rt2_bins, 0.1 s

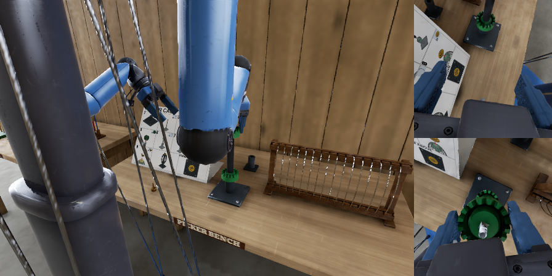R 378 -152 1020, 27 17 -95, 52 -85 0, 64. L 353 83 1057, 6 -67 -74, -100 -9 0, 94. Base. Camera -331 -381 1309, 84 38 -40, 40 -92 -3

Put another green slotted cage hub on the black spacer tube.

0 128 128 128 128 128 128 32 128 128 128 128 128 128 0 128 128 128
